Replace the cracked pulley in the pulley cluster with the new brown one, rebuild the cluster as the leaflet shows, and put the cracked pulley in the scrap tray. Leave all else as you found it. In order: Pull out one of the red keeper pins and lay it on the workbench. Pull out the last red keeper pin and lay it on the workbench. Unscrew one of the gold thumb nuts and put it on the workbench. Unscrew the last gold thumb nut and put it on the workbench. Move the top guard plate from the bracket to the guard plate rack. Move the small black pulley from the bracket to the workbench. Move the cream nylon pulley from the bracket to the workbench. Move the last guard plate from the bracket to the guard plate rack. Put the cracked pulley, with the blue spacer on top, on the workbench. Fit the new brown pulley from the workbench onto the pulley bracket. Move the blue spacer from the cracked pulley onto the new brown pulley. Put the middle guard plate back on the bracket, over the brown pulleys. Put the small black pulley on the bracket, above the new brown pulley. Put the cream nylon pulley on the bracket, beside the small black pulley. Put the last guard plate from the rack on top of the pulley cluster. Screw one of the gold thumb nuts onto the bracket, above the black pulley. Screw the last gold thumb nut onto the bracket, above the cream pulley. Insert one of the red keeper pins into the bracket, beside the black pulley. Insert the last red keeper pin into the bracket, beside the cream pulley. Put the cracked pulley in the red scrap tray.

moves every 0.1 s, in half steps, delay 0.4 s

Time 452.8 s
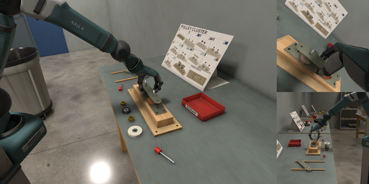C531 R505601425500600502595500532041t515519624i521574625m504574625e410499387

Rt500504500i500501500
Rt499500500i500498500m500499500
Rt500508498i500491498m500494499
Rt501517496i500485497m500491498
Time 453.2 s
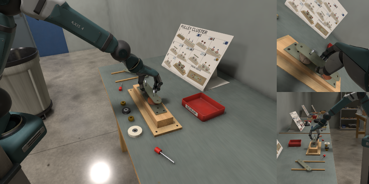C531 R505600425500600502595499532032t516523624i521570626m504570626e410499387

Rt502522493i499483495m500491497
R498500501
Rt502522493i499483495m501491497
hold
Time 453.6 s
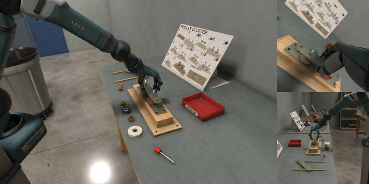C531 R505601425500600502595499532030t515525624i521570625m504570625e410499387

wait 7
R500498500
R500496500
R500494500
R499492498
R499492498
